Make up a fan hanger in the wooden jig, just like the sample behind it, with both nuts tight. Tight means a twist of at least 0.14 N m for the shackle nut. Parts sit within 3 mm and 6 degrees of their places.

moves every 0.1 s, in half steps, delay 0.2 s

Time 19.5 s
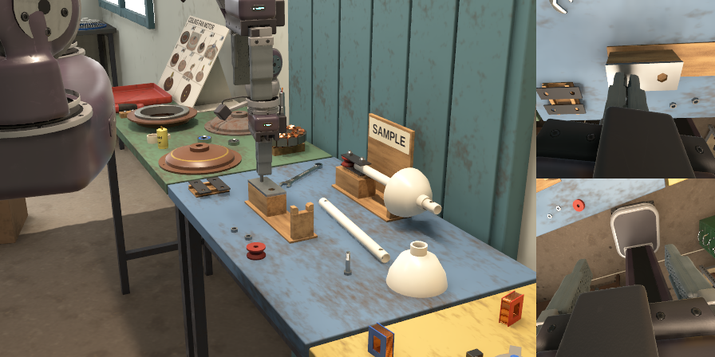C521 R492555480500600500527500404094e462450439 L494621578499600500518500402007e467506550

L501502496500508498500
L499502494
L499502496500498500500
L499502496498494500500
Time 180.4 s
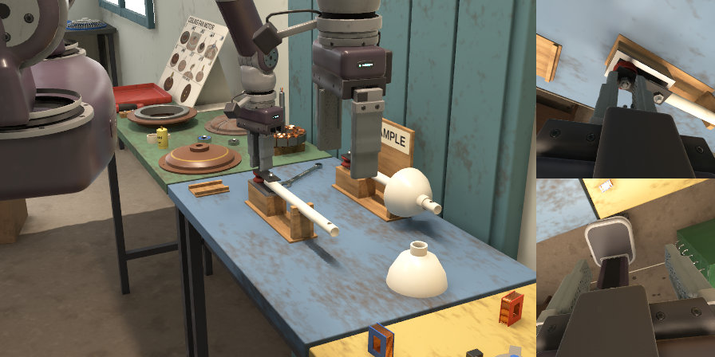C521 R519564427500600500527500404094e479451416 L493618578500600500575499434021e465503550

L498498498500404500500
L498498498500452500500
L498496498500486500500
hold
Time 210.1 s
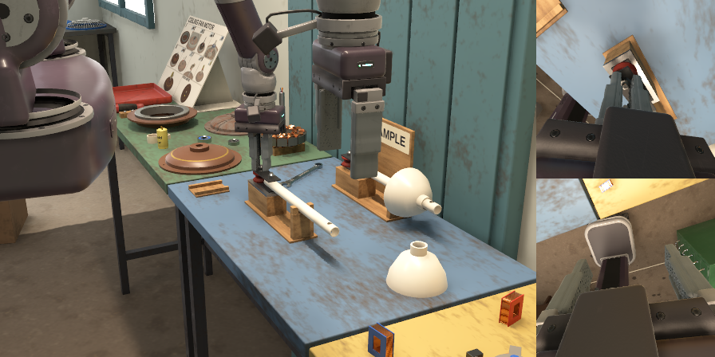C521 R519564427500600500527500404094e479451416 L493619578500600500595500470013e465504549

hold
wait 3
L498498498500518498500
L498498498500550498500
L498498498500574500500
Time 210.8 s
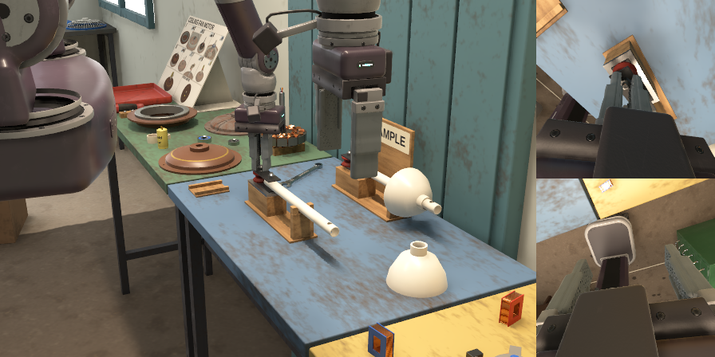C521 R519564427500600500527500404094e479451416 L493619578500600500595500468013e465504549

L498498498500580500500
L498498498500582500500
L498498498500582500500
L498498498500580500500
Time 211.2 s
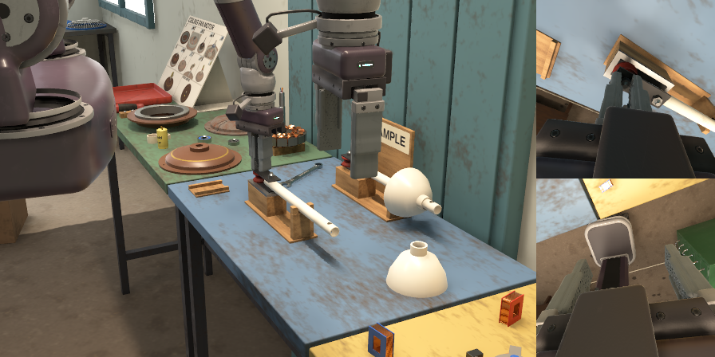C521 R519564427500600500527500404094e479451416 L493619578501600500572499431013e465504549

L498498498500580500500
L498498498500580500500
L498498498500580500500
L498498498500582500500
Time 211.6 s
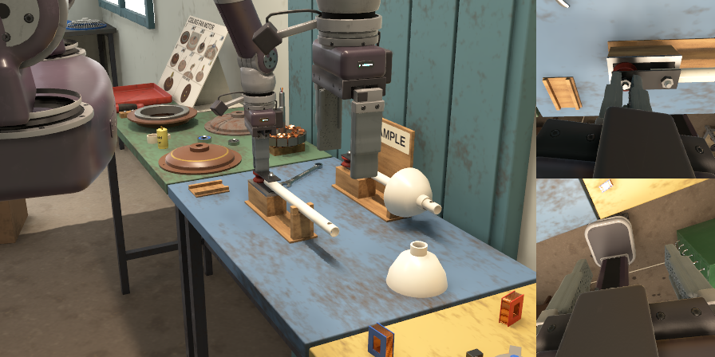C521 R519564427500600500527500404094e479451416 L493619578501600499513499401013e465504550

L498498498500582500500
L498498498500580500500
L498498498500580500500
L498498498500582500500
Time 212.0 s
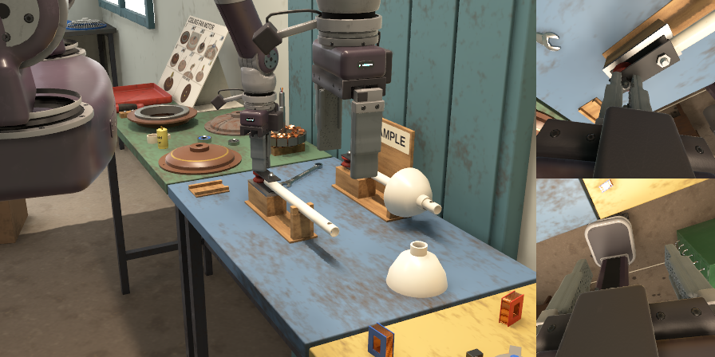C521 R519564427500600500527500404094e479451416 L493619578500600499455499411013e465504550

L498498498500582498500
L498498500500580498500
L498498500500580500500
L498498498500580500500
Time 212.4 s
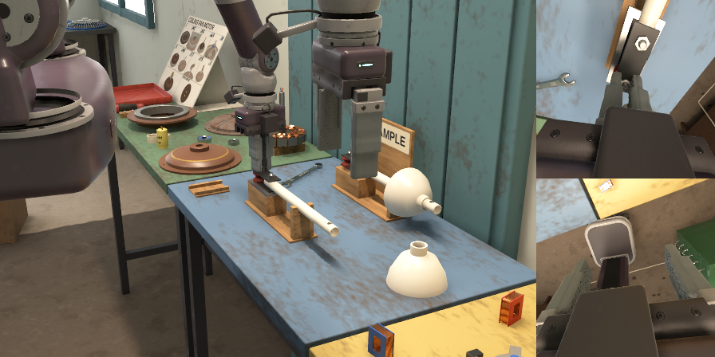C521 R519564427500600500527500404094e479451416 L493619578500600499412499452013e465504550

L498498498500580498500
L498498498500580498500
L498498498502564500500
L498498498502532500500
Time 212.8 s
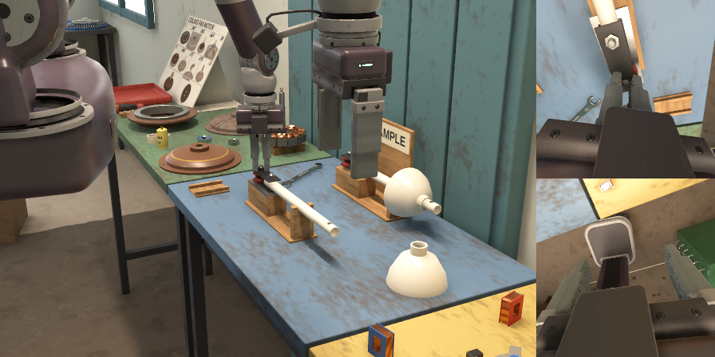C521 R519564427500600500527500404094e479451416 L493619578500600499400500510013e465504549

hold
hold
L498498498500500500508
hold
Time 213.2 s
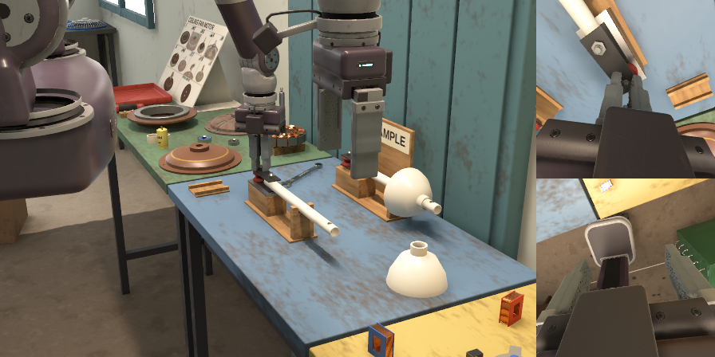C521 R519564427500600500527500404094e479451416 L493619578499600500405499531013e465504549

hold
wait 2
L498498500500474500500
L498498500500426500500
L498498498500390500500
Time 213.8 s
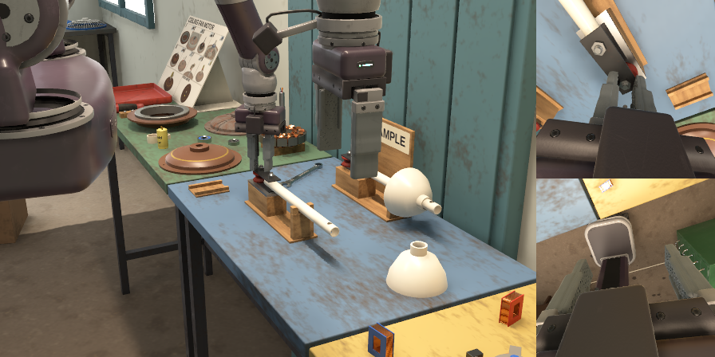C521 R519564427500600500527500404094e479451416 L493619578499600500405499531021e465504549

L498496498500378500500
L498496498500378500500
L498498498500378500500
L498498498500376500500
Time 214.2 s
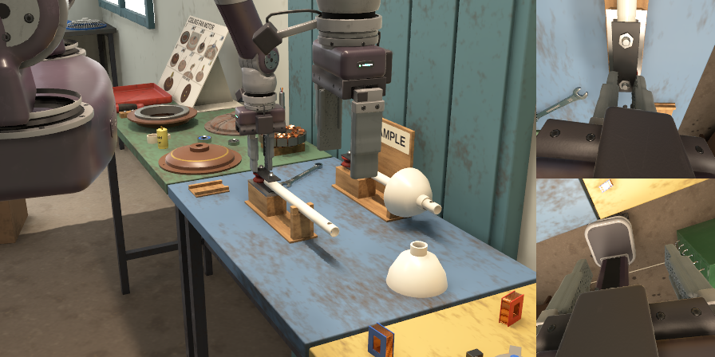C521 R519564427500600500527500404094e479451416 L493619578499600499407499464021e465504549

L500498500500376500500
L500498500500380502500
L498498498500378502500
L498498498500380500500
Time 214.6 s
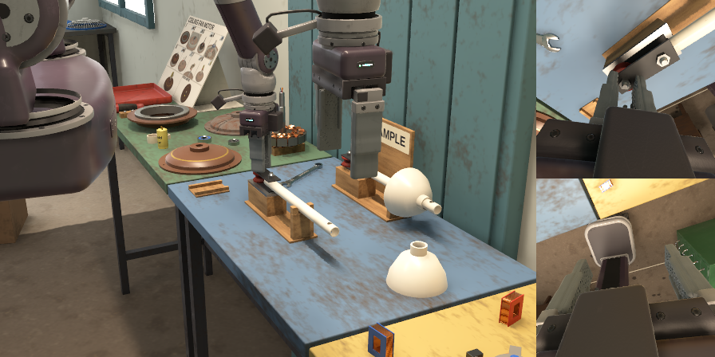C521 R519564427500600500527500404094e479451416 L493619578500600499470499405021e465504550

L498498498500378500500
L498498498500378500500
L498496498500378500500
L498496498500406500500
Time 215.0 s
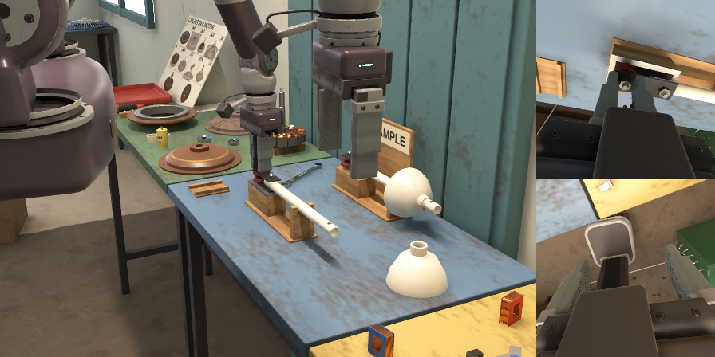C521 R519564427500600500527500404094e479451416 L493619578500600499556499417021e465504550

L498498498500454500500
L498498498500488500500
hold
hold
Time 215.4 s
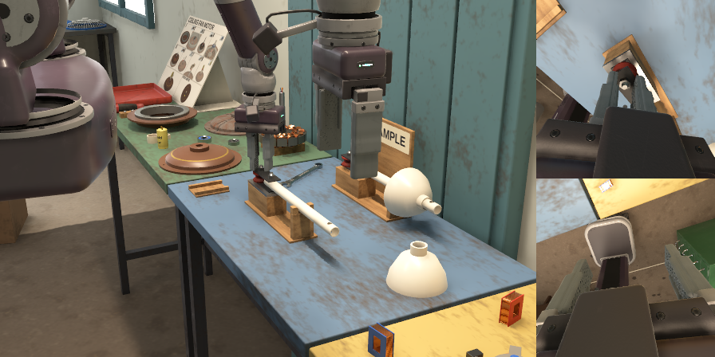C521 R519564427500600500527500404094e479451416 L493619578500600499595499468021e465504550

hold
L498498498500500500497
L498498498500500500497
L498498498500500500497
hold
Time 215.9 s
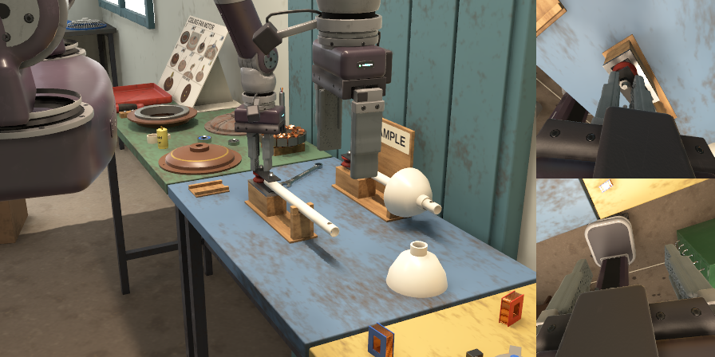C521 R519564427500600500527500404094e479451416 L493619578500600499595499469018e465504550

L498498498500500500497
hold
L498498500502500498497
hold
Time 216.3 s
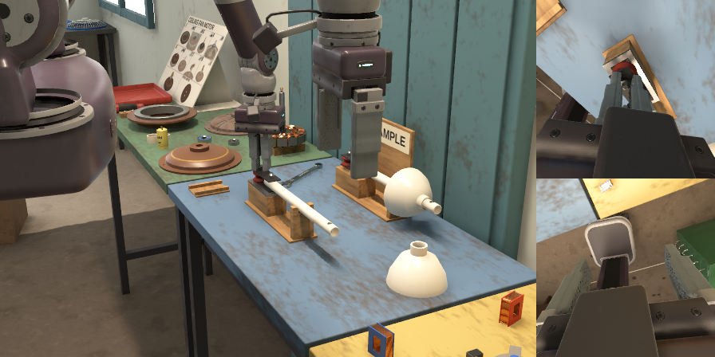C521 R519564427500600500527500404094e479451416 L493619578500600499595499469013e465504550

L498498498500502500497
hold
L498498498500500500500
hold
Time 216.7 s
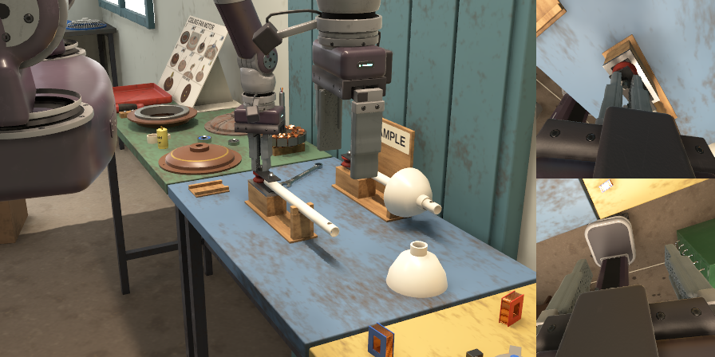C521 R519564427500600500527500404094e479451416 L493619578501600500595499469013e465504549

hold
hold
L498498500500518500500
L498498500500550500500
L498498498500572500500
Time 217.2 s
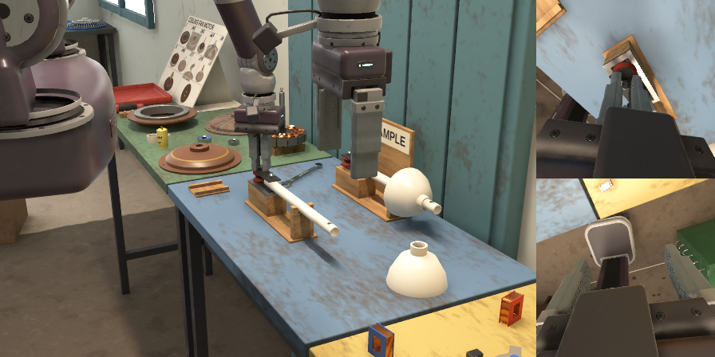C521 R519564427500600500527500404094e479451416 L493619578501600500595499469013e465504549

L498498498500580500500
L498498500500580500500
L498498500500580500500
L498498500500582500500
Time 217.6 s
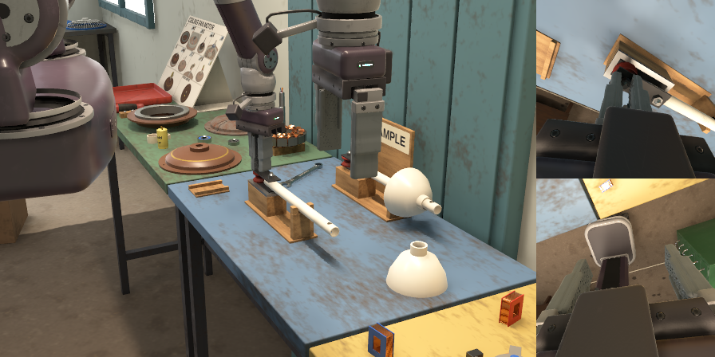C521 R519564427500600500527500404094e479451416 L493619578500600499566499425013e465504550

L498498498500582500500
L498498498502582500500
L498498498502580498500
L498498498500580498500
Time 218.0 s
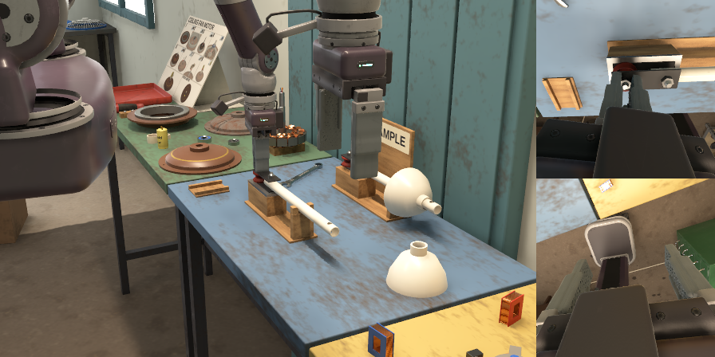C521 R519564427500600500527500404094e479451416 L493619578500600499519499402013e465504550

L498498500500580500500
L500498500500580500500
L500498498500580500500
L498498498500580500500
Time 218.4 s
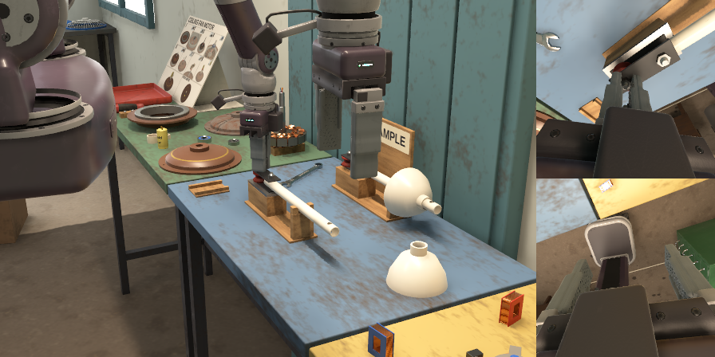C521 R519564427500600500527500404094e479451416 L493619578500600499454499411013e465504549

L498498498500580500500
L498498498500580498500
L498498498500580498497
L498498498500580500500
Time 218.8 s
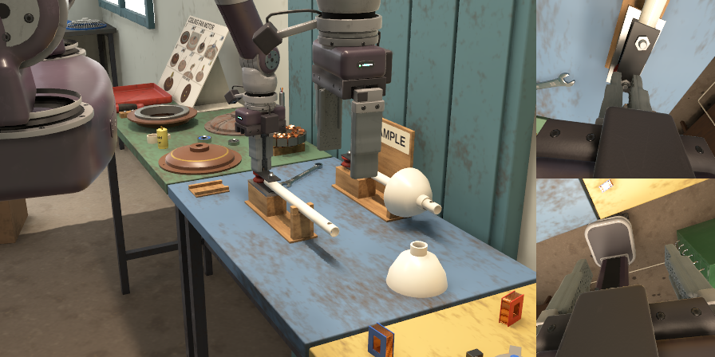C521 R519564427500600500527500404094e479451416 L493619578499600499412499452013e465505549

L500498498500582500500
L500498498500580500500
L498498498500564498500
L498498498500532498500
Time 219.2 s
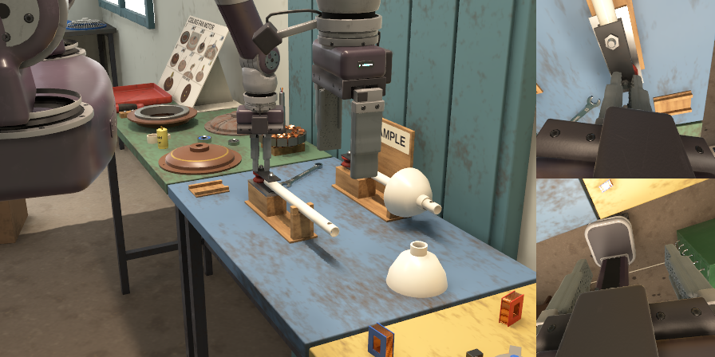C521 R519564427500600500527500404094e479451416 L493619578499600500401499510013e465505549

hold
hold
L498498498500500500508
hold
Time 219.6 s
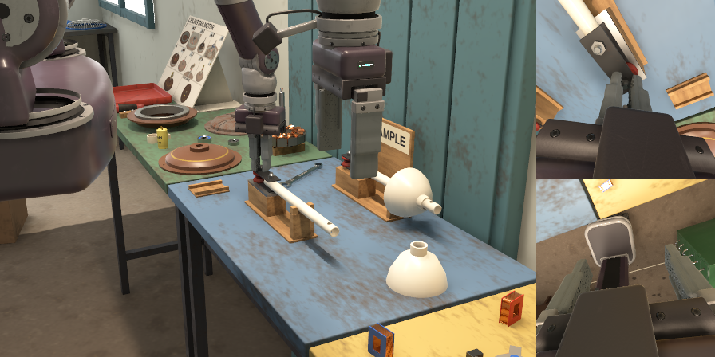C521 R519564427500600500527500404094e479451416 L493619578499600500405499531013e465504549

hold
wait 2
L498498500500474500500
L498498498500426500500
L498498498500390500500
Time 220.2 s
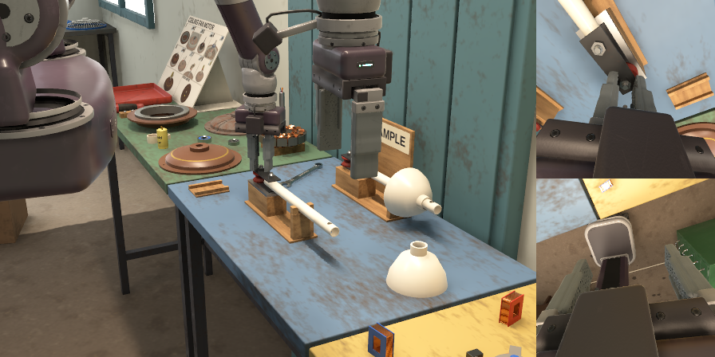C521 R519564427500600500527500404094e479451416 L493619578499600500405499531021e465504549

L498496498500380500500
L498496498500376500500
L498498498500378500500
L498498498500378500500
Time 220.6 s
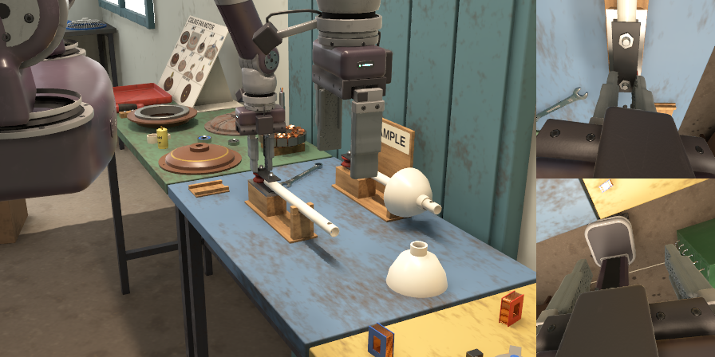C521 R519564427500600500527500404094e479451416 L493619578499600499407499464021e465504549

L498498498500378500500
L498498498500380502500
L498498500500378502500
L500498500500378500500
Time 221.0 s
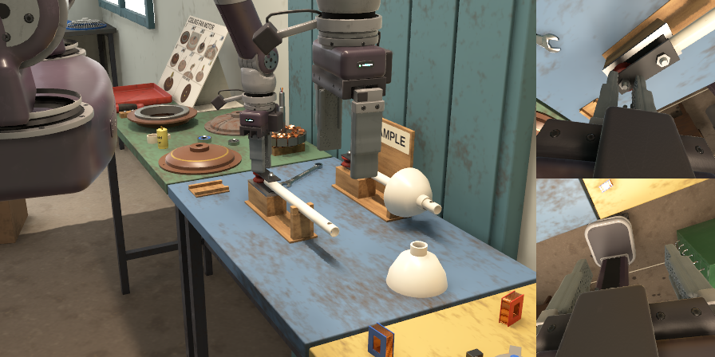C521 R519564427500600500527500404094e479451416 L493619578500600499470499405021e465504549

L498498498500378500500
L498498498500378500500
L498496498500380500500
L498496498500406500500
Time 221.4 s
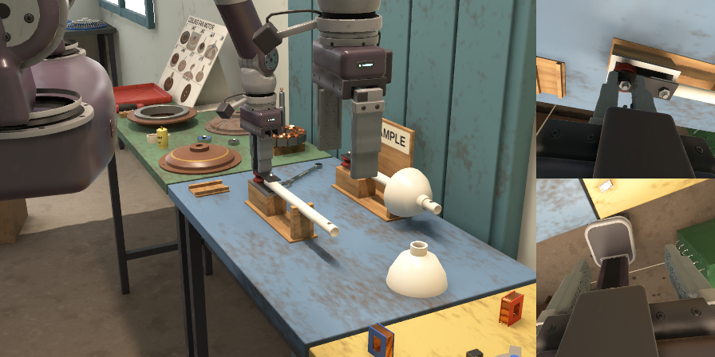C521 R519564427500600500527500404094e479451416 L493619578500600499556499417021e465504550

L498498498500454500500
hold
hold
L498498498500500500500
